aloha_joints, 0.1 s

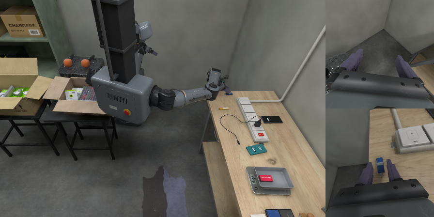R joints 75 44 -81 55 -58 -56 -32, 686 -562 934, 36 -70 -62, -88 -47 1, 40. L joints 46 -20 14 89 21 -88 128, 723 164 1099, 69 -32 -64, -42 -91 0, 94. Torso joints 397. Base. Camera -762 -538 2021, 66 26 -71, 39 -92 3
[0.805, -0.346, 0.237, 1.561, 0.373, -1.539, 2.232, 1.00, 1.308, 0.760, -1.419, 0.965, -1.007, -0.980, -0.560, 0.42, 0.397, 0.000, 0.000, 0.000]

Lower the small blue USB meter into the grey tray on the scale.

[0.805, -0.346, 0.238, 1.561, 0.373, -1.539, 2.231, 1.00, 1.298, 0.738, -1.468, 0.874, -0.878, -0.917, -0.646, 0.39, 0.397, 0.000, 0.000, 0.000]
